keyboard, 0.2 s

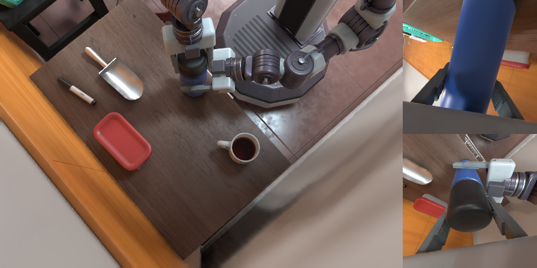R -25 952 313, 5 96 -27, 98 0 20, 71. L -51 1065 324, -94 34 2, -2 0 -100, 72. Camera 1178, 0 99 15, 100 0 0

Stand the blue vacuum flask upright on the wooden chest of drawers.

R> a1 f1 e7 x9 L> x9
